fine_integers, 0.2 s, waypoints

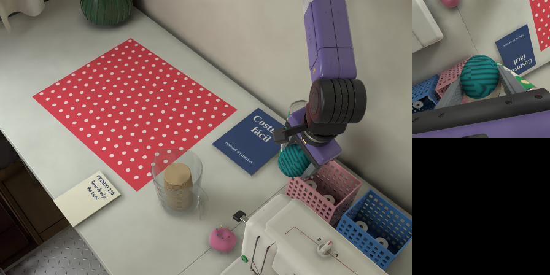R 470 -428 201, 13 22 -97, 17 96 24, 65. Camera -41 -705 954, 42 47 -78, 75 -66 0
47025,-42843,20064,2852,29960,3547,6523

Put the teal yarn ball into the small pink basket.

49079,-44835,19961,1885,29167,2172,5947
